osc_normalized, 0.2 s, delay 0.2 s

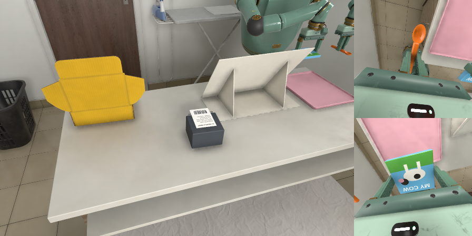R 460 -47 932, 0 0 -100, 0 -100 0, 99. L 455 167 932, 0 0 -100, 1 -100 0, 13. Base. Camera 1411 -954 1400, -76 18 -62, 23 97 -1

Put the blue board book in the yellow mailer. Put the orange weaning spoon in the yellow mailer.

[0.000, 0.000, 0.000, 0.000, 0.000, 0.000, -0.71, 0.000, 0.000, 0.000, 0.000, 0.000, 0.000, 0.85, 0.000, -0.148, -0.002]
